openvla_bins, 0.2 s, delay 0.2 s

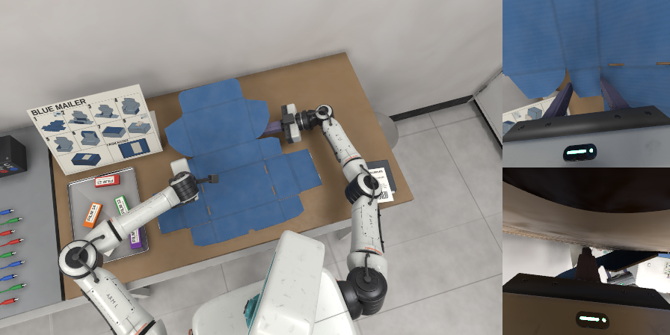R 4 -125 1293, -95 19 25, 9 93 -36, 0. L -225 18 1222, -18 -15 97, 27 94 19, 69. Base. Camera 1181, 1 -37 -93

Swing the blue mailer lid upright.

128 128 128 128 128 128 0 128 127 123 128 128 128 165 128 128 128
